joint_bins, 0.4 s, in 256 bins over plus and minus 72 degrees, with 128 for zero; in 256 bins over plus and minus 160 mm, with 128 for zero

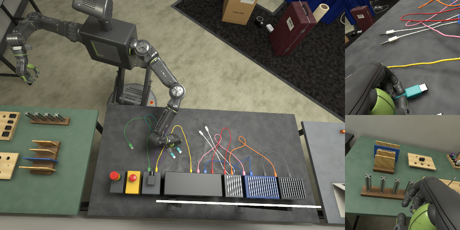R joints -47 74 67 129 91 -69 38, 361 -347 230, 4 38 -93, 100 -7 1, 4, tips 17 33 106, 18 61 108, 6 44 74, -10 40 66, -21 39 59. L joints 69 58 -91 70 56 -99 170, 449 563 -2, 22 30 -93, 82 -57 1, 0, tips 18 -37 106, 19 -53 107, 7 -43 70, -10 -40 63, -21 -39 56. Torso joints 408. Base. Camera 779 559 1258, -40 -6 -92, -28 96 6

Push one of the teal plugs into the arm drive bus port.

128 128 128 128 128 128 128 11 128 128 128 128 128 128 128 128 128 128 128 128 128 128 128 134 136 130 144 125 122 122 1 128 129 129 128 127 129 128 128 125 128 128 126 128 128 126 128 128 128 128
